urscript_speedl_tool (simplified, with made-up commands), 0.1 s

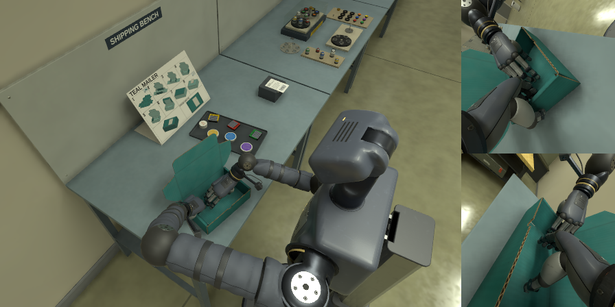R -53 1131 671, -22 97 9, -74 -11 -66, 92, tips 12 -8 124, 21 99 125, 4 99 125, -12 100 122, -27 98 105. L -161 1118 594, -28 94 19, -71 -7 -70, 20, tips 15 -33 122, 20 -68 124, 4 -68 124, -13 -67 122, -27 -69 109. Base. Camera 1152, -1 77 63, 100 1 0

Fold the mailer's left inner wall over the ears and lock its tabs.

right: speedl(in_tool([0.000, 0.000, 0.000, 0.00, 0.00, 0.00]), a=5)
right: rq_move(50)
right: set_thumb([0.016, 0.012, 0.001])
right: set_index([0.000, 0.000, 0.000])
right: set_middle([0.000, 0.000, 0.000])
right: set_ring([0.000, 0.000, 0.000])
right: set_little([0.000, 0.000, 0.000])
left: speedl(in_tool([0.000, 0.009, 0.019, 0.15, -0.03, -0.09]), a=5)
left: rq_move(242)
left: set_thumb([0.000, 0.000, 0.000])
left: set_index([0.000, 0.000, 0.000])
left: set_middle([0.000, 0.000, 0.000])
left: set_ring([0.000, 0.000, 0.000])
left: set_little([0.000, 0.000, 0.000])
set_base([0.000, 0.000, 0.00])
